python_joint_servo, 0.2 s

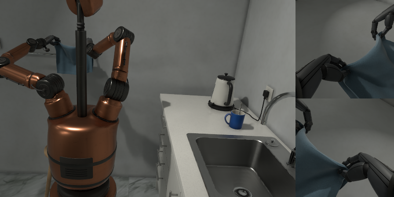R joints -16 34 17 106 11 -54 -36, 603 88 1244, 84 29 -46, 44 15 89, 0, tips 16 35 103, 18 49 105, 3 44 104, -10 42 100. L joints 73 63 99 92 -26 16 -53, 604 285 1240, 71 -45 -54, -45 29 -84, 0, tips 15 -41 101, 17 -55 104, 3 -47 106, -11 -48 102. Torso joints 131. Camera -1311 -255 1590, 93 -6 -35, -4 -100 7
right.servo_j([-0.277, 0.599, 0.304, 1.847, 0.195, -0.935, -0.622])
right.gripper.move(0.000)
right.move_thumb(0.016, 0.035, 0.103)
right.move_index(0.018, 0.049, 0.105)
right.move_middle(0.003, 0.044, 0.104)
right.move_ring(-0.010, 0.042, 0.100)
left.servo_j([1.276, 1.095, 1.725, 1.605, -0.461, 0.281, -0.922])
left.gripper.move(0.000)
left.move_thumb(0.015, -0.041, 0.101)
left.move_index(0.017, -0.055, 0.104)
left.move_middle(0.003, -0.047, 0.106)
left.move_ring(-0.011, -0.048, 0.102)
torso.move(0.131)

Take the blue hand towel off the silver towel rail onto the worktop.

right.servo_j([-0.230, 0.520, 0.313, 1.921, 0.108, -0.970, -0.555])
right.move_thumb(0.018, 0.065, 0.085)
right.move_index(0.016, 0.029, 0.096)
right.move_middle(0.004, 0.034, 0.100)
left.servo_j([1.299, 1.007, 1.725, 1.683, -0.432, 0.200, -0.855])
left.move_thumb(0.017, -0.065, 0.086)
left.move_index(0.017, -0.039, 0.099)
left.move_middle(0.004, -0.035, 0.100)
